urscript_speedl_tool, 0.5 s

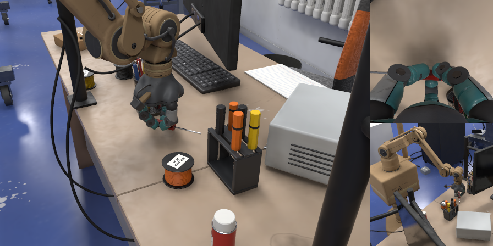R -61 419 703, -1 100 0, -63 -1 78, 14, tips 0 -15 116, 11 7 119, -20 12 121. Camera 468, -1 52 86, 100 1 0

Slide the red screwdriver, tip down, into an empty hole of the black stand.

speedl(in_tool([-0.009, -0.017, 0.050, 0.01, 0.00, -0.12]), a=5)
rq_move(255)
set_thumb([0.000, 0.000, 0.000])
set_index([0.000, 0.000, 0.000])
set_middle([0.000, 0.000, 0.000])
